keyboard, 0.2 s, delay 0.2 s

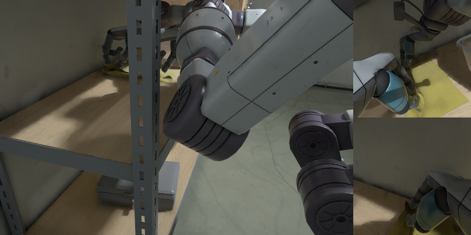R -209 262 929, -21 81 -55, -98 -21 6, 5, tips 21 40 153, 24 77 154, 9 55 92. L -46 261 899, -18 97 18, 96 21 -18, 5, tips 21 -40 153, 24 -77 155, 9 -54 93. Camera 757, 2 45 89, 100 -4 0

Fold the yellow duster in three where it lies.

R> a3 r1 w3 i1 z4 thumb 0 -3 0 index 0 2 0 L> d7 r1 w1 i2 z3 thumb 0 1 0 index 0 -2 0
